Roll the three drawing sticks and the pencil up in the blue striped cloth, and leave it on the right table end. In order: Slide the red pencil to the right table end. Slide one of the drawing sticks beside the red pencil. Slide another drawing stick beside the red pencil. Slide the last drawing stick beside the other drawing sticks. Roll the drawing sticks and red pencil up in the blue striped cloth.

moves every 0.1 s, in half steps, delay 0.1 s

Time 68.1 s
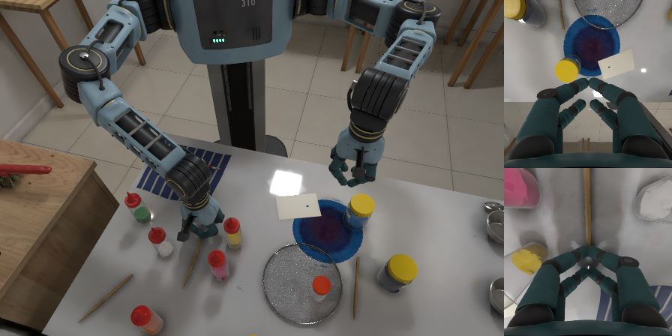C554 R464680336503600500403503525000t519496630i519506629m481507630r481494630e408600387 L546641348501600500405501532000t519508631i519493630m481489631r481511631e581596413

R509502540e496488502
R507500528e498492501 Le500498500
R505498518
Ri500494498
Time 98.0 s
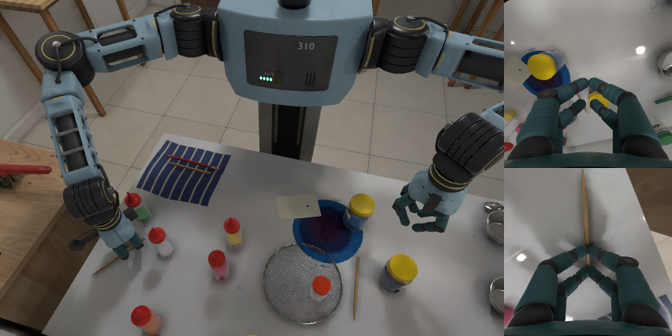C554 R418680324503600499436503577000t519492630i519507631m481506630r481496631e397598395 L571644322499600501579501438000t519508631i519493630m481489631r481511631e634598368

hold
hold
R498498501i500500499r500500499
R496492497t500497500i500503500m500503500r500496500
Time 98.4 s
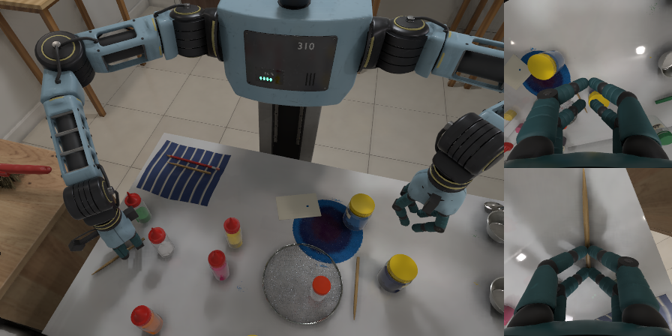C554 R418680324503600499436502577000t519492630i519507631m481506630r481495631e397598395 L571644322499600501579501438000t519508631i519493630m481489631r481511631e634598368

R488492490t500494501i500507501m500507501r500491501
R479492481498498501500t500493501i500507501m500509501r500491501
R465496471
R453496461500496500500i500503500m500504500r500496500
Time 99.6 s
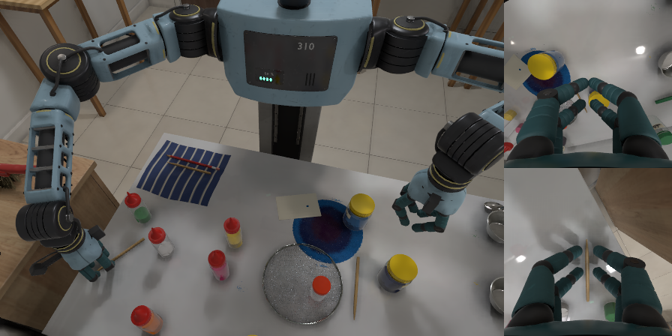C554 R403678312503600500433502574014t519485631i519515631m481515631r481485631e401600387 L571644322499600501579501438000t519508631i519493630m481489631r481511631e634598368

hold
R494504496t500502499i500497499m500498499r500503499
R487508491
R487510491
R493508495
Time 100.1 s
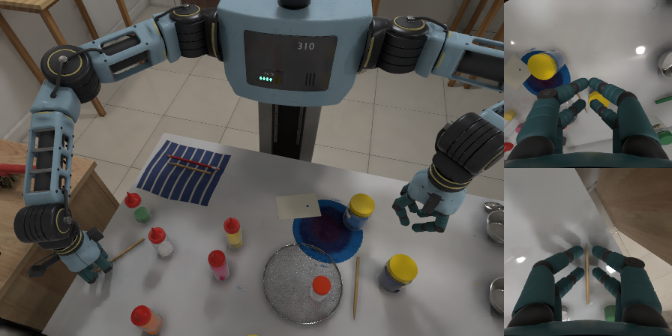C554 R401679311503600500433502575010t519486630i519513630m481514630r481487630e402600386 L571644322499600501579501438000t519508631i519493630m481489631r481511631e634598368

R497506499m500499500
R501502502
hold
hold
hold
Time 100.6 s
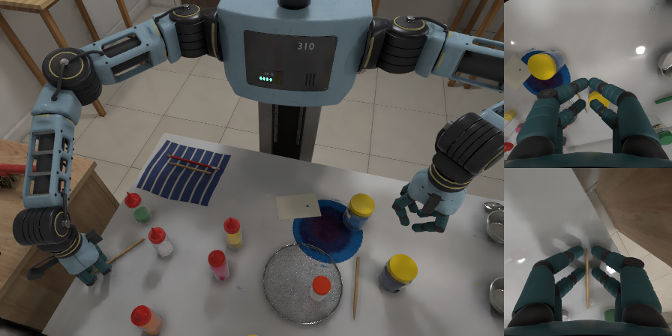C554 R401680311503600499433502575010t519487630i519512630m481513630r481488630e402601386 L571644322499600501579501438000t519508631i519493630m481489631r481511631e634598368

hold
hold
hold
R499500503
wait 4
R509500509
R520500517
R532500527500502500500
R541500535500504500500
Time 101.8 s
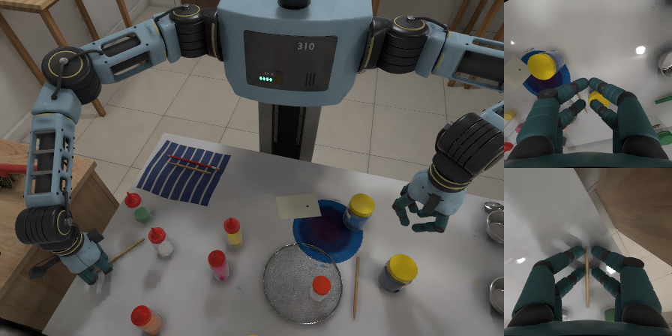C554 R402680312503600499433502574009t519487630i519512630m481513630r481488630e401601387 L571644321499600501579501438000t519508631i519493630m481489631r481511631e634598368

R548500541500504500500e487486522
R551500543500504500500
R551500543
R550500542
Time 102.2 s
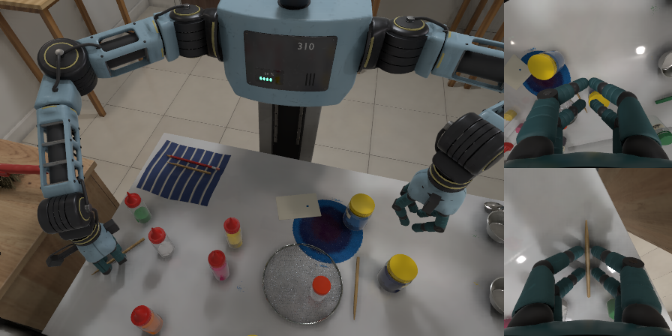C554 R410680318502600499435502576009t519487630i519512630m481513630r481488630e399598391 L571644322499600501579501438000t519508631i519493630m481489631r481511631e634599368

R543500536
R535500529
R523500518
R512500510
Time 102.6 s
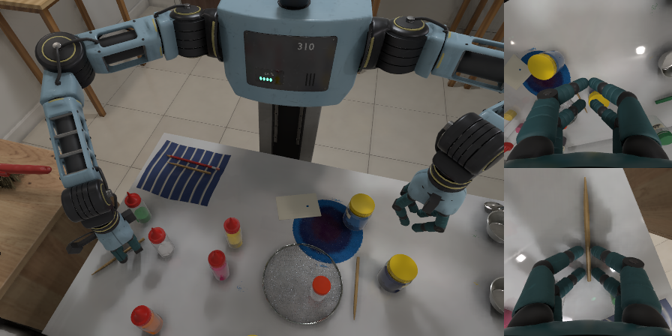C554 R417680324502600499435502576009t519487630i519512630m481513630r481488630e397598395 L571644322499600501579501438000t519508631i519493630m481489631r481511631e634599368

hold
hold
hold
R498492501t500505498i500492497m500492497r500508497
R496484500t500513495i500481491m500481491r500519491
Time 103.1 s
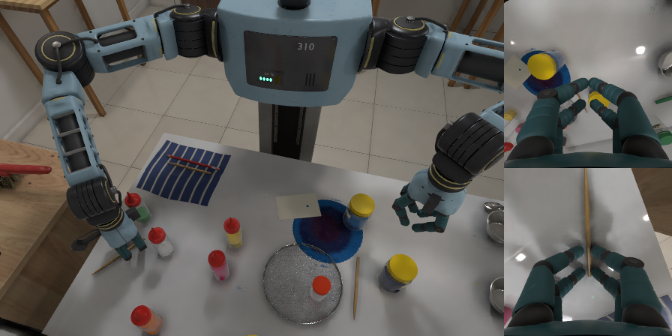C554 R419680325502600499435502576009t519487630i519512630m481513630r481488630e397598395 L571644322499600501579501438000t519508631i519493630m481489631r481511631e634599368

R487482493t500519490i500472483m500472483r500528483
R481488485t500517491i500475484m500475484r500525484
R467496474t500498503i500503504m500502503r500498503
R456502466500498500500m500503504
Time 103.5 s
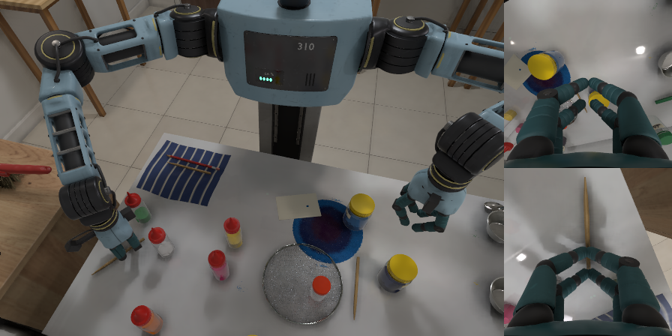C554 R416678323503600499435502576000t519493628i519504627m481506627r481495627e397597395 L571644322499600501579501438000t519508631i519493630m481489631r481511631e634599368

R449502461t500499503m500502503
R446502460t500503501i500498502m500498502r500502502
R446500460498498501500t500505500m500496500
R447498462498496501500t500507496i500489495m500489495r500510495
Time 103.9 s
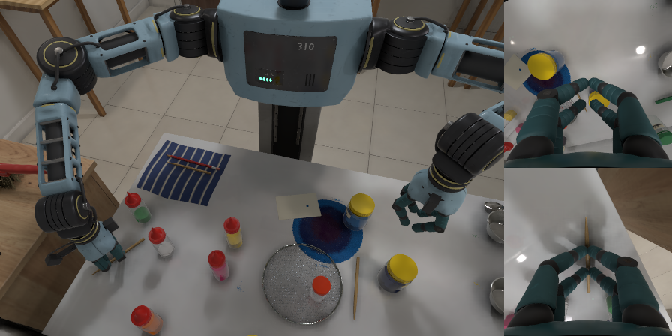C554 R408679316503600500435502576000t519492631i519506631m481508631r481493631e399598391 L571644321499600501579501438000t519508631i519493630m481489631r481511631e634599368

R457498468t500516491i500476486m500476486r500524486
R467496474t500523486i500466475m500466476r500534476
R479498486i500467476r500532477
Rm500468477
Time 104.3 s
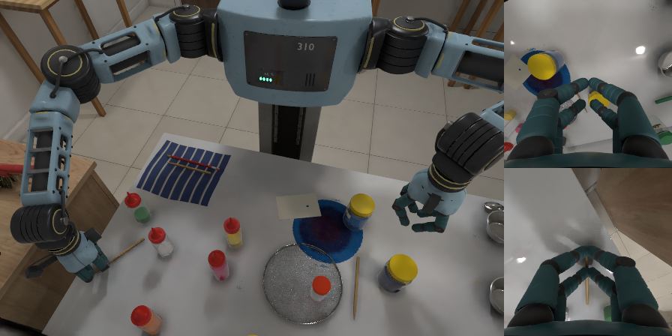C554 R401678311503600500433503575000t519495630i519505631m481505631r481496631e402600386 L571644321499600501579501438000t519508631i519493630m481489631r481511631e634599368

hold
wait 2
Rt500497501i500502499m500504500r500495500
hold
hold
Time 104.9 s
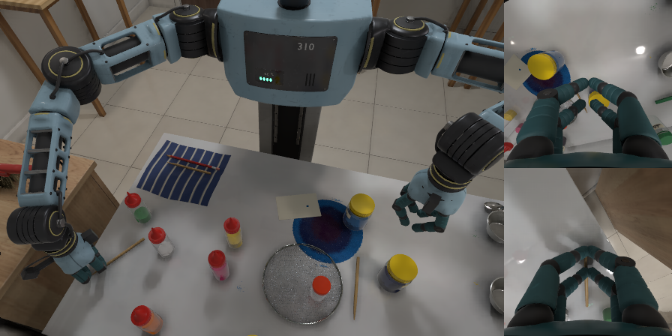C554 R400678310503600499433503575000t519495630i519505631m481505631r481495631e402600386 L571644322499600501579501438000t519508631i519493630m481489631r481511631e634599368

hold
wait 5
R501504502
R501508502
R500510500
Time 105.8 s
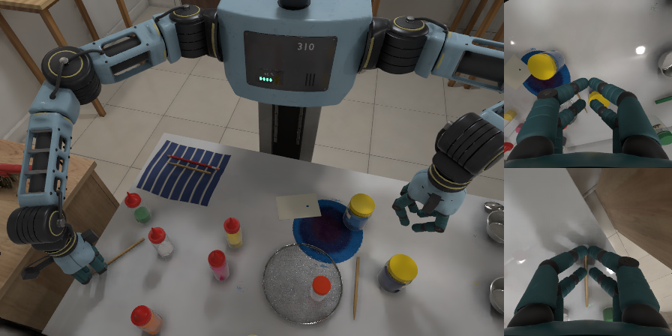C554 R400679310503600499433503575000t519492631i519507630m481509631r481491631e402601386 L571644322499600501579501438000t519508631i519493630m481489631r481511631e634599368

R500510500
R501506502m500501501r500500501
hold
hold
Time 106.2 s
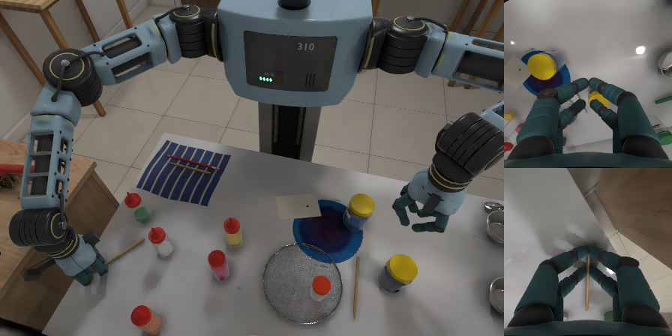C554 R400680310503600499433503575000t519492631i519507630m481509631r481491631e402601385 L571644322499600501579501438000t519508631i519493630m481489631r481511631e634599368

hold
R505502506
R513504512r500499500
R522504520m500502500
R530504527r500498500
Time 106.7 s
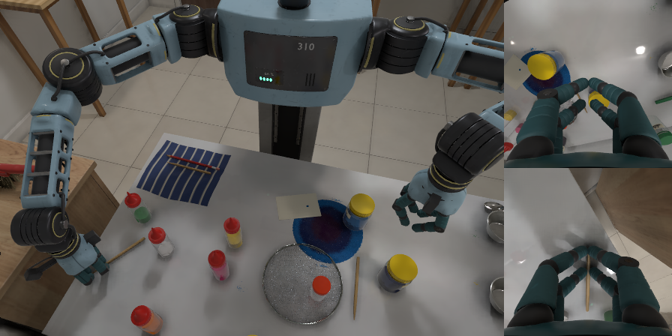C554 R401680311503600499434503575000t519492631i519507630m481509631r481491631e402601386 L571644322499600501579501438000t519508631i519493630m481489631r481511631e634599368

R536504531m500502501
R537504533500502500500
R539502532e491488513
R541502531
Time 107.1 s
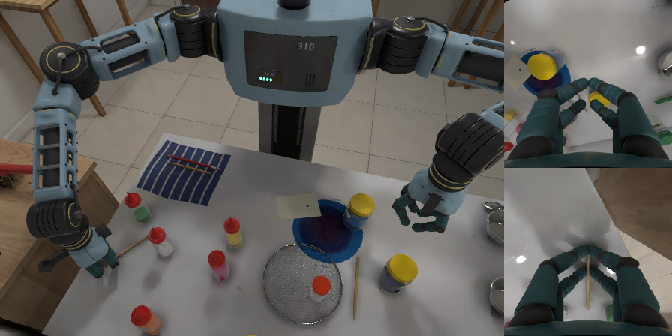C554 R406680315502600499434503575000t519492631i519507630m481509631r481490631e400600389 L571644322499600501579501438000t519508631i519493630m481489631r481511631e634599368

R541502531m500500501r500501501
R541502533502502499500m500501501
R540502534r500502501
R537502533m500502501
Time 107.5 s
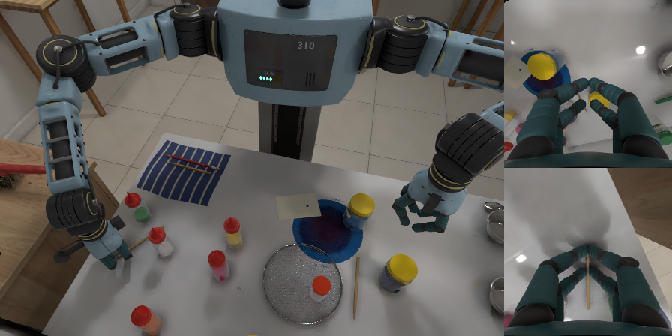C554 R413680320502600499434503575000t519492631i519507630m481509631r481491631e398598393 L571644322499600501579501438000t519508631i519493630m481489631r481511631e634598368

R532502528
R525502523r500499500
R516502514
hold
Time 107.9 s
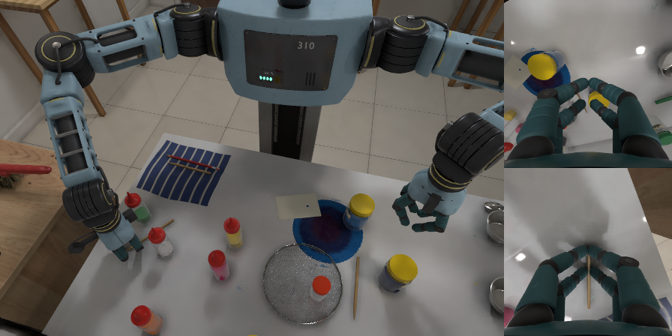C554 R418680324502600499435502576000t519492631i519507630m481510632r481492632e397597395 L571644322499600501579501438000t519508631i519493630m481489631r481511631e634598368

Rm500499499
Rr500498499
R502502504
Rm500498499
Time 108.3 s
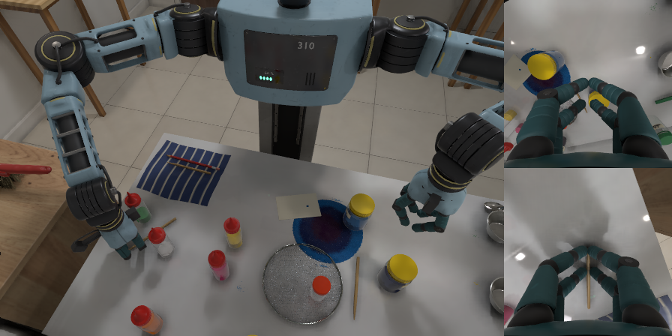C554 R419680324503600499435502576000t519492631i519507630m481510631r481491631e397597395 L571644322499600501579501438000t519508631i519493630m481489631r481511631e634598368

hold
Rt500499501m500499500r500501500
Rt499499501m500501501
hold
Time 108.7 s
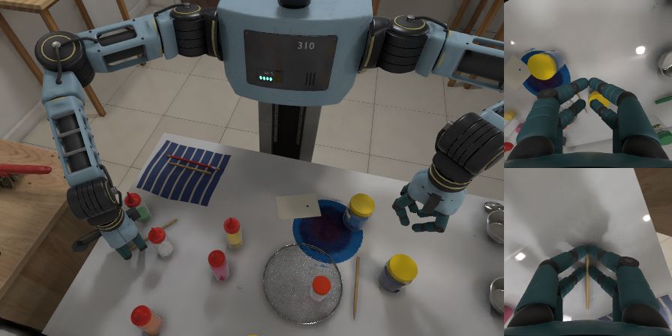C554 R419680324503600499435502576000t519492631i519507630m481508630r481489631e397597395 L571644322499600501579501438000t519508631i519493630m481489631r481511631e634598368

Rt499498501
hold
Rt500504500i500498501m500496500r500502501
R496490500i500497501m500495500r500504501
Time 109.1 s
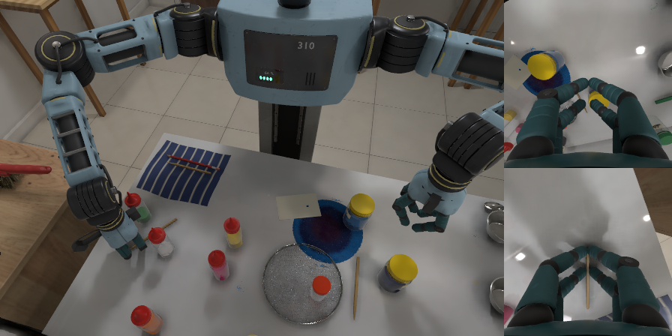C554 R419680324503600499435502576000t518492631i519507630m481509631r481490631e397597395 L571644322499600501579501438000t519508631i519493630m481489631r481511631e634598368

R492476497
R488450495t500506497i500492496m500491496r500508496
R490428494t500507497i500490495m500491496r500509496
R494412496t500507497i500489495m500490496r500510496
